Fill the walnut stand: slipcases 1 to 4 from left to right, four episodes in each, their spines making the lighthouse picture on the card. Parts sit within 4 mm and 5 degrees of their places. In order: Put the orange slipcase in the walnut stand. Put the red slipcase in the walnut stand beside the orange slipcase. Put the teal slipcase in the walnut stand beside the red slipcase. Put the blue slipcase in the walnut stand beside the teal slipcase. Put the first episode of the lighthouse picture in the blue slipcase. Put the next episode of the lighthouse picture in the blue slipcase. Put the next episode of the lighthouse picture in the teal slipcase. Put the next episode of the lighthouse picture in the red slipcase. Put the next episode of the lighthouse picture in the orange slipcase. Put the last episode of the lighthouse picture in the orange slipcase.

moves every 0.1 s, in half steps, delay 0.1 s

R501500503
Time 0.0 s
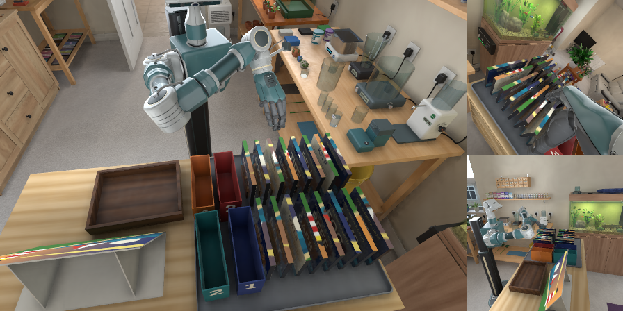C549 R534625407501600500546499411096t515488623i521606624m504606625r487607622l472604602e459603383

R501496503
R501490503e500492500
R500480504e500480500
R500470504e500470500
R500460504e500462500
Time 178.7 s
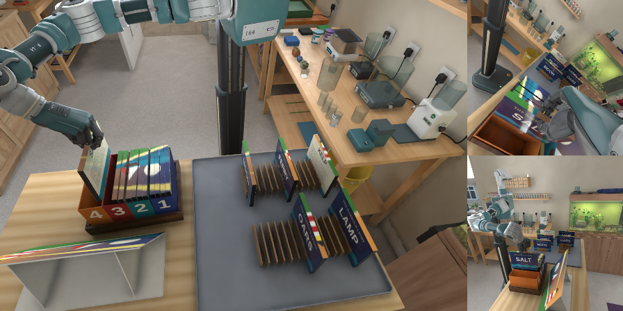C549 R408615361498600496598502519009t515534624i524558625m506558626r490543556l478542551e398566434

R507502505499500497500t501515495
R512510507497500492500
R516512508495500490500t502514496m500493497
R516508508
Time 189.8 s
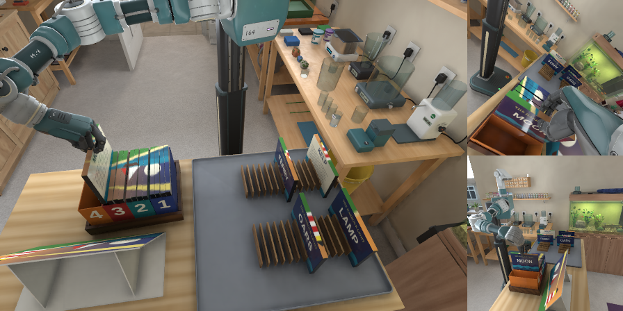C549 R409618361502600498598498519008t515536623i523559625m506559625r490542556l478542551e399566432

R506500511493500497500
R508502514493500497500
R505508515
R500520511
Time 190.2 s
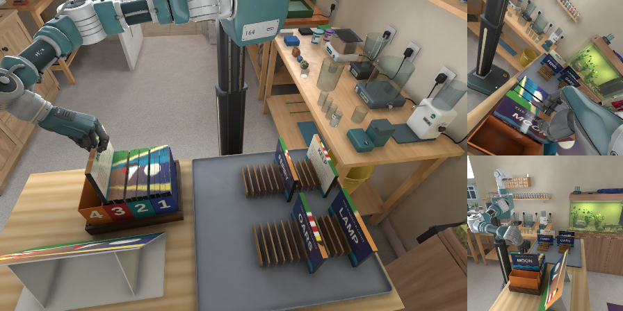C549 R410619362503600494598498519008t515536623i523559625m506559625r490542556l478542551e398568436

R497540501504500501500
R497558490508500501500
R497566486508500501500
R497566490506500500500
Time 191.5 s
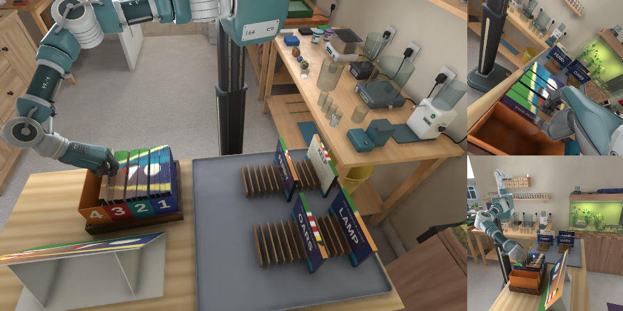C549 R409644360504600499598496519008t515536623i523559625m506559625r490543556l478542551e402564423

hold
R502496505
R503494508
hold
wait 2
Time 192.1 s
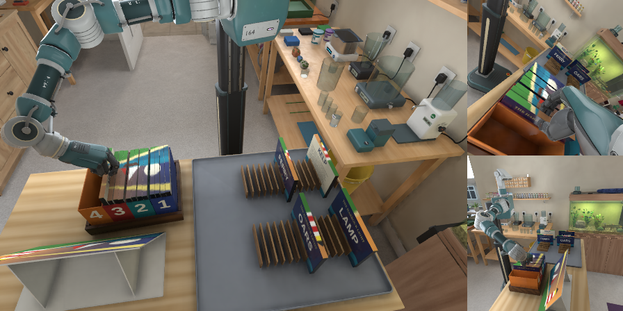C549 R409644360504600499598496519008t515536623i523559625m507559624r490543556l478542551e402564424

R503500503t501514495i499492497m499492496
Rt500505499i500497499m500497499
R502496505t500499500i500501500m500501500
R504490506t500499500i500502500
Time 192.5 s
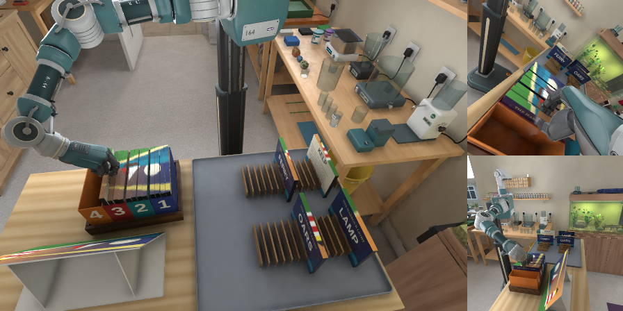C549 R409644360504600499598496519010t515534624i524559625m506560625r490543556l478542551e402564424

R517478507t500499500i500502500m500502500
R538468508500496500500t500498500i500502500m500502500
R578470515500482500500t500495500i500505500m500506500r500499501l500499501
R612482520502466501500t500491500i500508500m500508500r500499502l500500503
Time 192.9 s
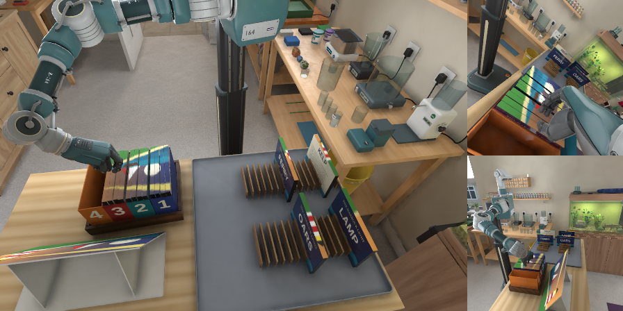C549 R414640361504600499598496521015t515532624i524562625m507562625r490543556l478542551e401564427

R629492522502450501500r500499505l500499504
R623496520500440500500r500499504l501497504
R617498520500434500500i500502500m500502500r500499507l501498505
R615498519501434498500r500499505l500500503
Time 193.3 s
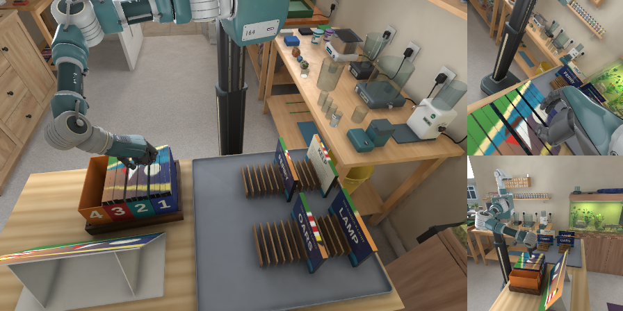C549 R438639365503600500584497554030t515524624i524569625m507569625r490541560l478539555e402563423

R615498519501434498500r500499504l500500503
R615498519501434498500r500500502
R614498521500434500500
R614498521500434500500
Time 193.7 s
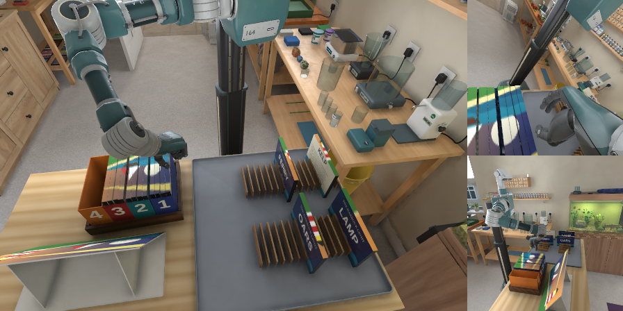C549 R461639368502600502551497586031t515524624i524570625m507570625r490540566l478539559e410560409

R614498521500434500500
R615498519500434500500
R613498518500434500500
R613498518499434497500
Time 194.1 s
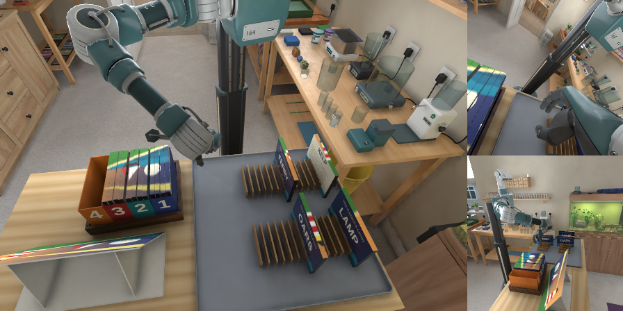C549 R484639371500600502507498600031t515524624i524570625m507570625r490540566l478539559e426559392

R614498521499436497500
R614498521498436499500
R614498521500434500500
R614500521500434500500e638498461
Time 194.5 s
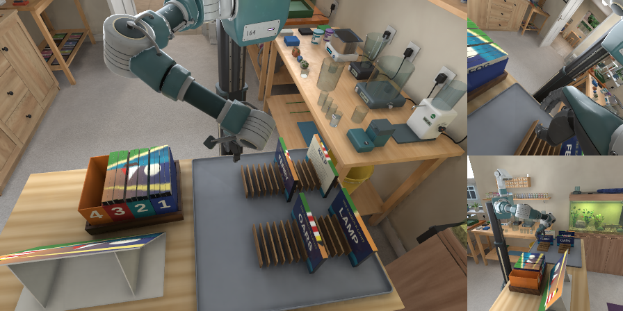C549 R506638375500600502463498593031t515524624i524570625m507570625r490540566l478539559e448559379

R615500519500434500500e641488474
R613500518498434499500e639490486
R612498520499434497500e636496498
R612498520499434497500
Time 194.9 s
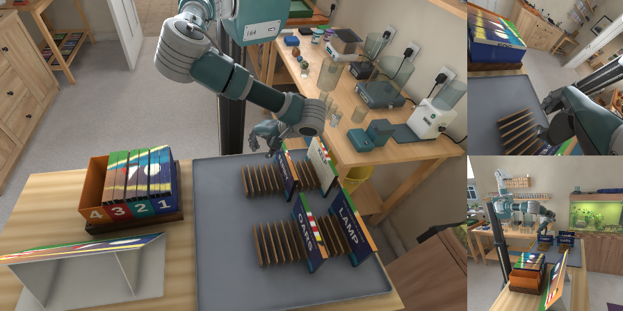C549 R529639378499600502425498566031t515524624i524570625m507570625r490540566l478539559e476557373

R612500520499434497500
R615500519499434497500
R616500522498434499500
R617502520498436499500
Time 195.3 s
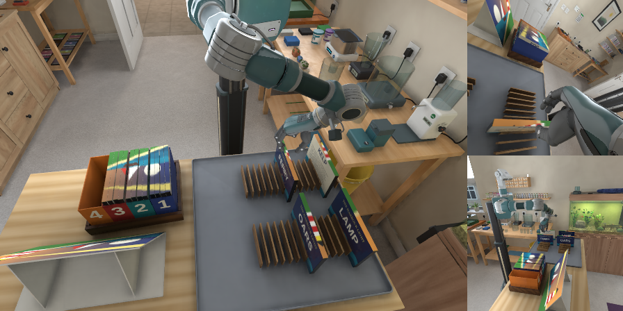C549 R552639381500600501403499526031t515524624i524570625m507570625r490540566l478539559e502558376

R622508522499444497500
R625514521499454497500
R604522519498472499500e572594552
R571526515498488499500e540604539
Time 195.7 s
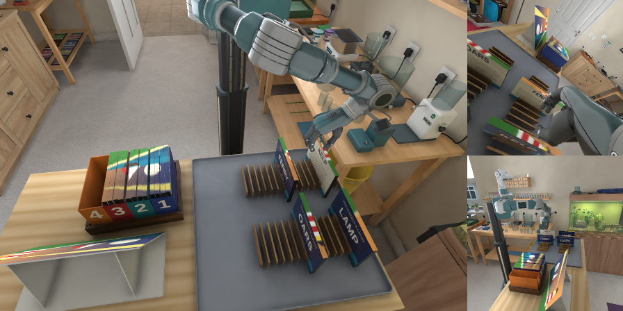C549 R576641385500600501401500489031t515524624i524570625m507570625r490540566l478539559e525561386

R528524506e515570521
R508508501
hold
R497500501
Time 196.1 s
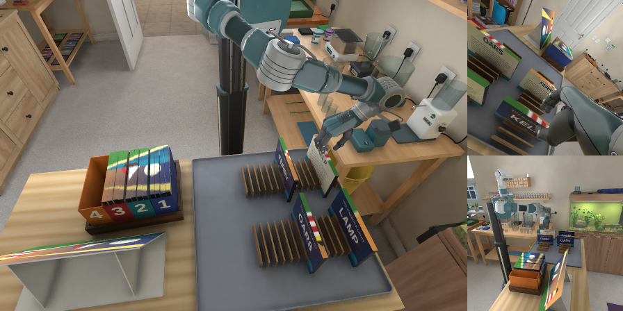C549 R583644386499600500401500487031t515524624i524570625m507570625r490540566l478539559e531575392

hold
hold
hold
R496500500
R496502500
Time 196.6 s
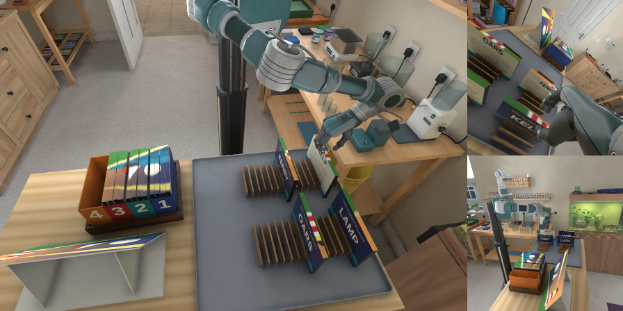C549 R583644386500600500401500487031t515524624i524570625m507570625r490540566l478539559e531575391

hold
hold
hold
R500526504t500501500i500498500m500498500e501532509
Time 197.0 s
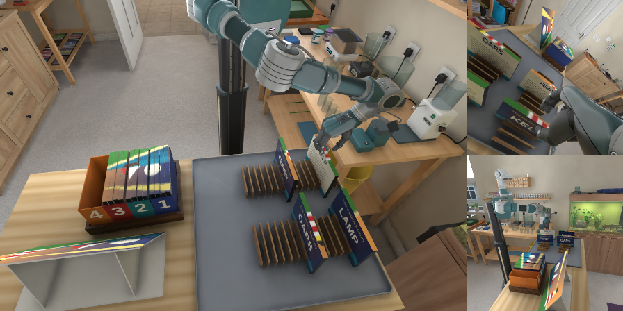C549 R582644386500600500401500487031t515524624i524570625m507570625r490540566l478539559e530575391

R501550509t500507500i500493500m500493500e502550516
R501546509t500510500i500489500m500489500
Rt500510500i500489500m500489500
R499500502t501501500i500499500m500499500
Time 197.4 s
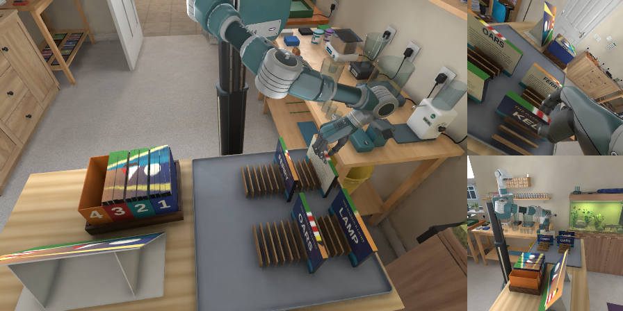C549 R583652386500600500401500487016t515531624i524562625m507562625r490540566l478539559e531581393

Rt501509497i499496498m499496498r500500498l501500499
R499494502t502520493i498492497m499492496r500500497l501500497
R499486502t503526489i498487495m499487494
R499454502t503524491r500500497l501500497
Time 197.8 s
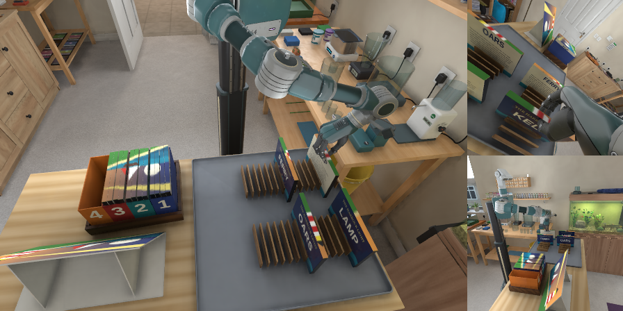C549 R583651386500600500401500487009t515536623i523560625m506560624r490540564l479539557e531581393

R499418502i498487495r500500497
R498382499l500501498e492416477
R492366499r500500497l500500498e495386479
R477358498t503522491i498488496l500500498
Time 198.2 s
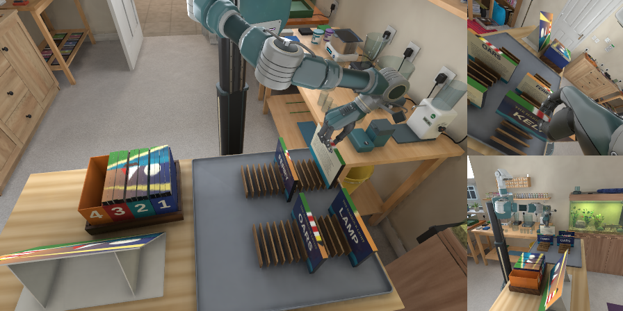C549 R582634386500600500401500487008t515536623i524559625m506559624r490540561l479540555e529573390

R461362495e462370481
R429380489t502521491m500489495r500501498l500501498e437376475
R401406485500504500500e414374477
R374446483502514501500t502520492i498489496m499490496e400388482
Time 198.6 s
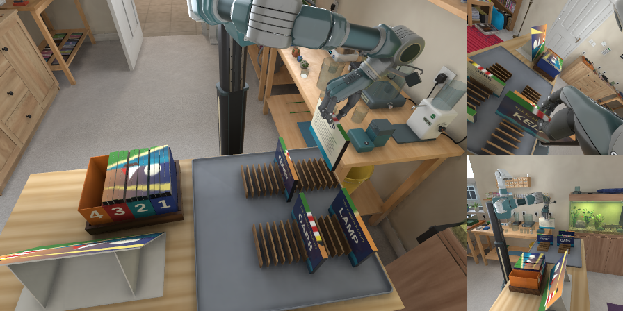C549 R573608385500600499401500487008t515536623i524559625m507559624r491541558l479540552e522547385

R362474480502530501500t502519492r499501499l500501499e388412484
R364492481503548503500e390444485
R372498482503560503500r499501499l500501499e393464488
R380500483502566501500e390480489
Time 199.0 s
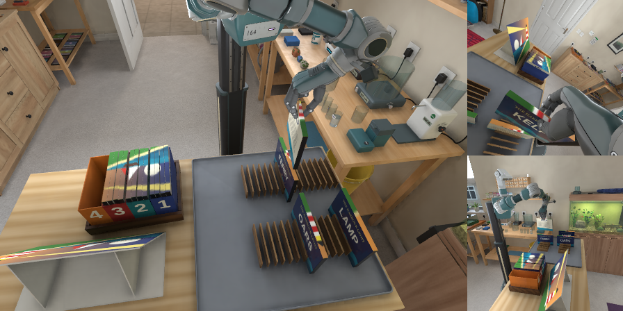C549 R546603381500600500400500510008t515536623i523559625m506559625r490542557l478541551e500528382

R384500485502568501500e381494490
R386498485502570501500e376506494
R386498485502568501500t502518493i498490496r500501499e371520499
R386500485500568500500
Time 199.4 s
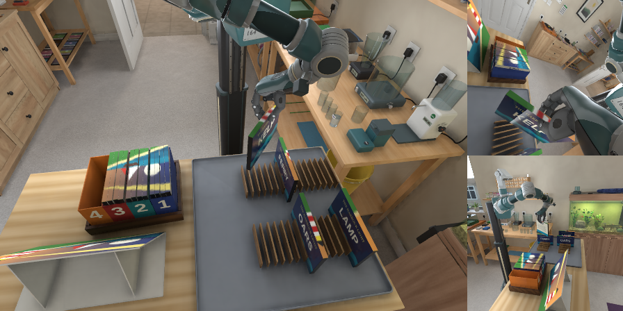C549 R523603378501600501416500554008t515536623i523559625m506559625r490542556l478542551e476526381

R385500487501566503500
R387498488501566503500
R388498489500566500500
R387498486500568500500t501519492i499489496e370546552
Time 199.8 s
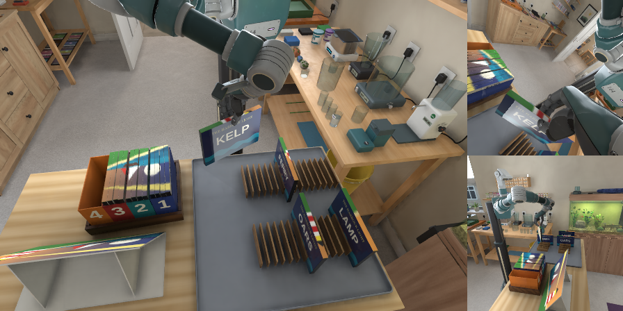C549 R499603374502600501449500586008t515536623i523559625m506559625r490543556l478542551e450530385

R387498486500568500500e378554560
R387498486500566500500e389566564
R387500486499566502500e399568570
R387500486499566502500e414568572
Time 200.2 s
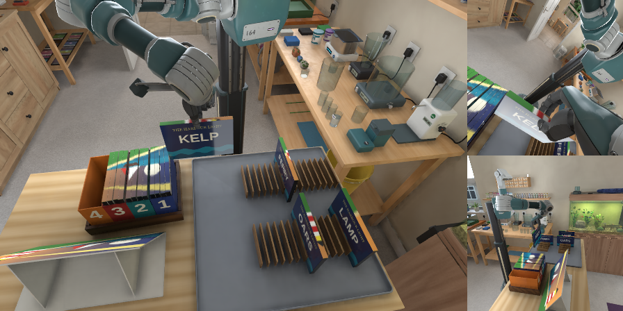C549 R476603371504600501493500600008t515535623i523559625m506559625r490543556l478542551e425540397

R387498486500566500500
R389498487500566500500
R389498487499566502500
R389498487497566501500
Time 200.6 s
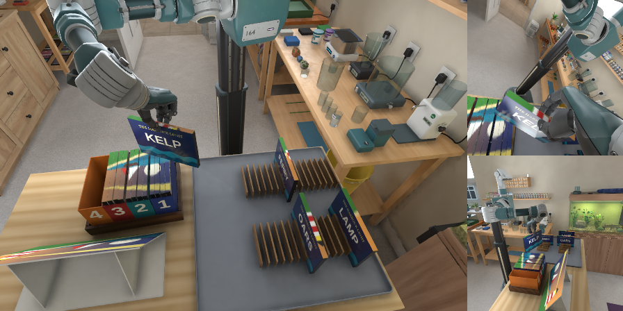C549 R453603368504600500539499592008t515535623i523559625m506559625r490543556l478542551e409554412

R387498486497566501500
R387498486499566502500
R387498486499566502500
R387498486497566501500
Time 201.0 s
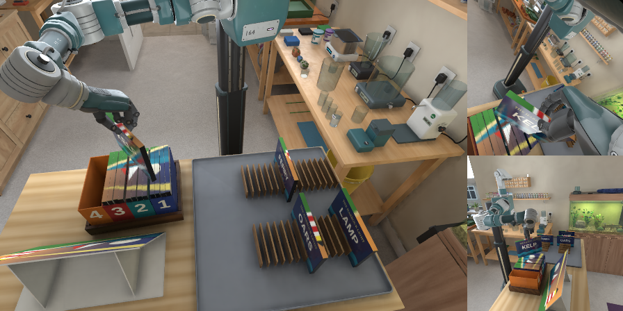C549 R430603364504600498576499565008t515535623i523559625m506559625r490543556l478542551e402564424

R387502486497564503500
R384516485499556504500
R386532485499546502500
R420548490497528501500
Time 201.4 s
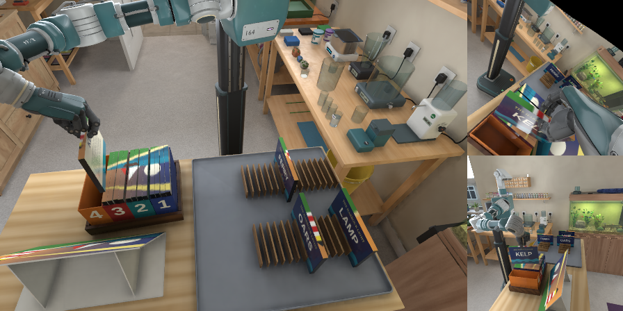C549 R406606361502600496596499528008t515535623i523559625m506559625r490543556l478542551e400568430

R463554496497512503500
R494536500
R502512501
hold
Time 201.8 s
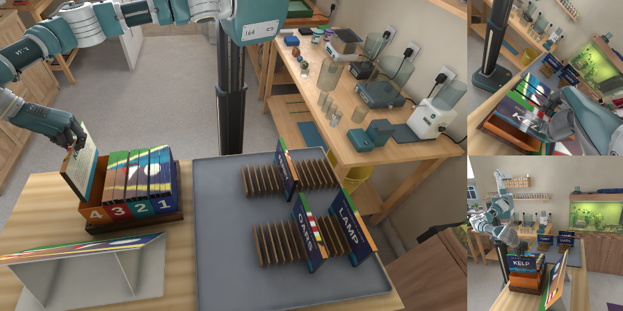C549 R398615360502600495598499519008t515536623i523559625m506559625r490543556l478542551e400567430

hold
hold
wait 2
R507496505
hold
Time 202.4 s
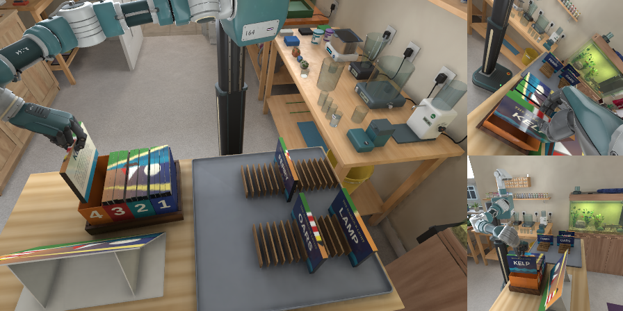C549 R398615359501600495598500519008t515536623i523559625m506559625r490543556l478542551e400567430

hold
hold
R509506506500500496500
R514514508498502493500
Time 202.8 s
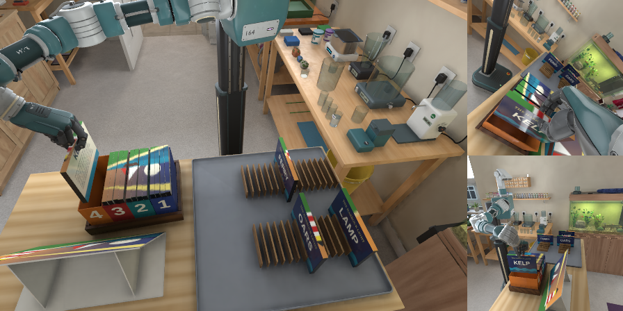C549 R399614360501600495598500519008t515536623i524559625m506559625r490543556l478542551e400567430

R515514510497502492500
R512510509
R507510509
R503512508
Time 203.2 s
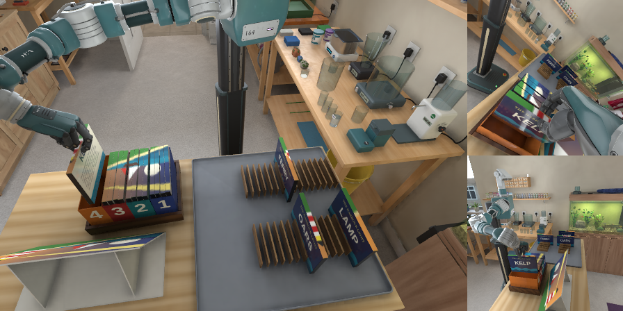C549 R401617360505600493598496518008t515536623i524559625m506559625r490543556l478542551e399569432

R503518510
R503524508501500498500t501519493m500489495
R507540503504500500500
R509554495507500498500e510466457
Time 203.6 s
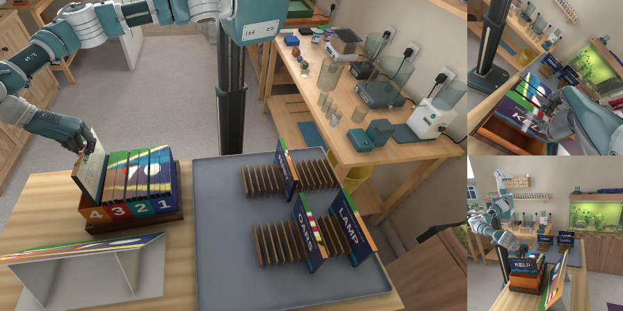C549 R401622361506600494598495518008t515535623i524559625m506559625r490543556l478542551e399569433

R510564491508500497500
R507568492506500496500
R503568497503500497500
R501564503e525496447
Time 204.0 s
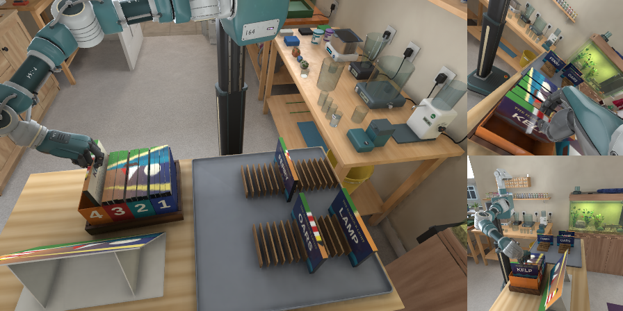C549 R403635359508600499598492518008t514535623i523559625m506559625r490543556l478542551e402564425

R502548505e519504462
R504528506498500499500t502518493m499491495e515506474
R504508506e511502483
Re506504490
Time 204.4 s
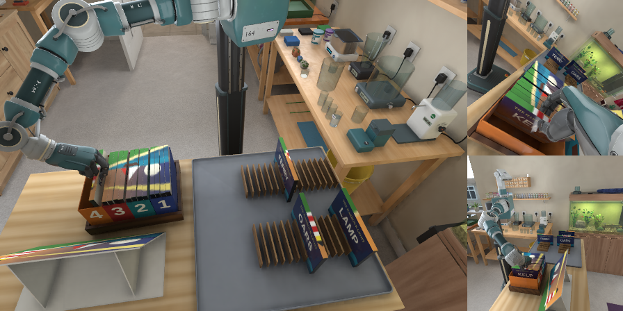C549 R403645359509600499598492518008t515535623i523559625m506559624r490543556l478542551e405563418

hold
Rt502520493m500490495
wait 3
R505496509
R505494509
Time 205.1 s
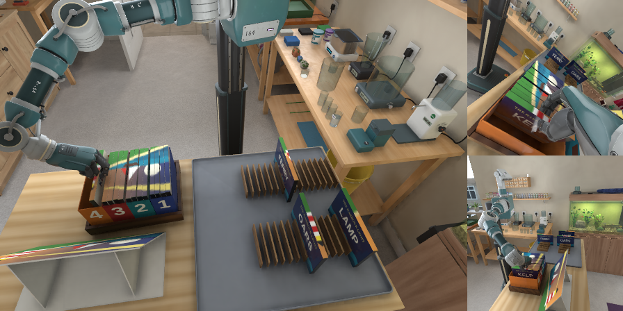C549 R403645359509600499598492518008t515535624i523559625m506559624r490543556l478542551e405563417

R503494508
hold
R504496506501498498500t502519493
hold
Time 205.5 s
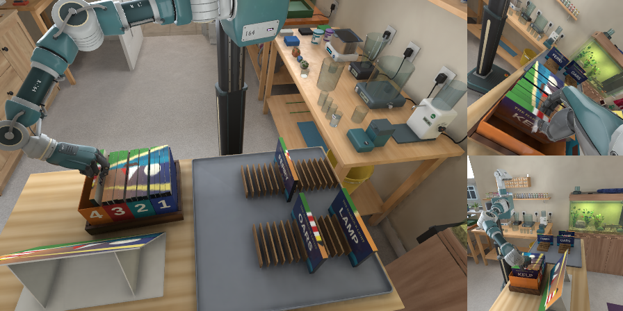C549 R403645359509600499598492518008t515535624i523559625m506559624r490543556l478542551e405563418

R502498505500500500500t501510497i499495498m500495498
R502498505t499500500i500499500m500500501
Rt500499500i500501500m500501500
R504492506t500499500i500502500m500502500
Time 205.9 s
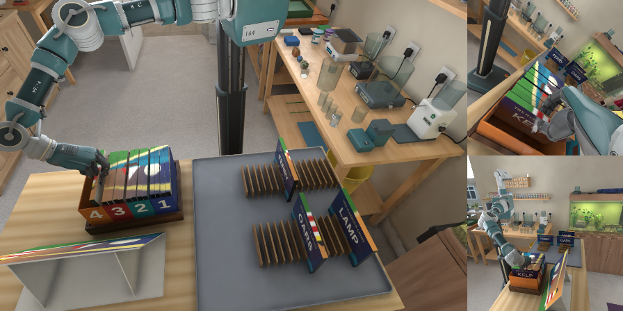C549 R403645359509600499598491518011t515534624i524560625m507560625r490543556l478542551e405563418

R511484504t500499500i500502500m500502499
R523470501t500498500i500503500m500503500
R553468495t500491500i500508500m500508500r500499504l500499503
R591476486i500508500m500508500r500499503
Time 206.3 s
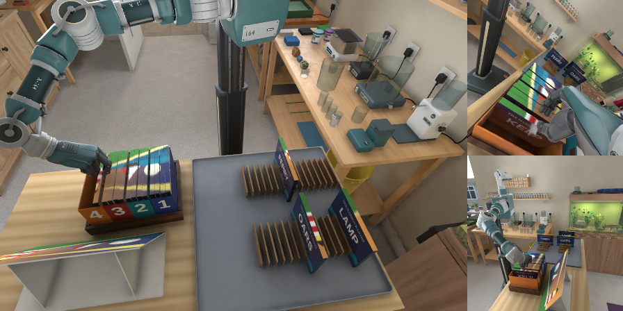C549 R405641359509600499598491518016t514532624i524562625m507563625r490543556l478542551e404563420

R622488479497500501500m500506500r500498507l501498506
R635494473497502501500r500499504l501499503
R637496474497502501500l500500502
R637498474496502500500i500501500r500500502l500500502
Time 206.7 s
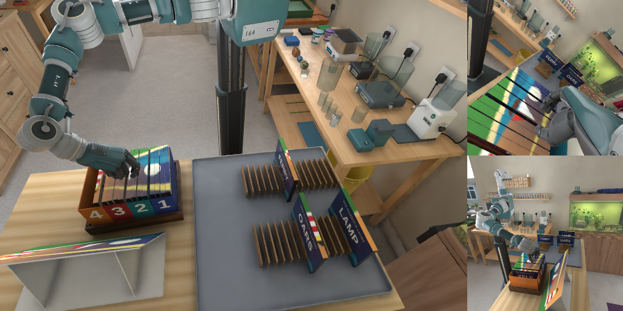C549 R429639354508600498598492518030t514524624i524570625m507570625r490541562l479540556e403563422

R637498474495502502500r500500502
R639498475495502502500r500500502
R639498475496502500500r500500502l500500502
R637500474496502500500
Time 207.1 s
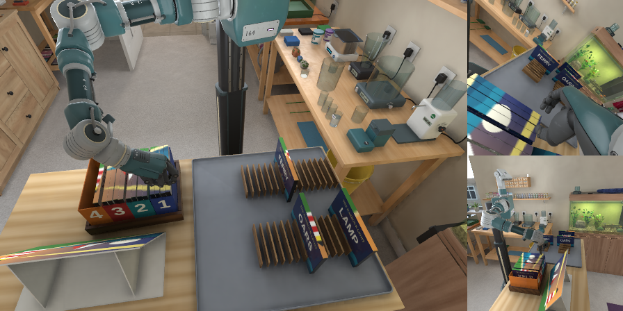C549 R456639348506600496598495517031t514524624i524570625m507570625r490541564l478539558e407561415

R635500473496502500500
R635500473496502500500l501500501
R637498474496502500500
R637498474495502502500e564506435
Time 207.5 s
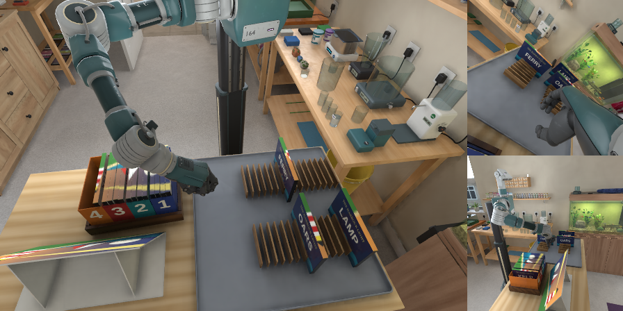C549 R483639341506600494599496516031t514524624i524570625m507570625r490541566l479539560e416559402

R635498473495502502500
R635500473495502502500
R635498473
R637498474496502500500
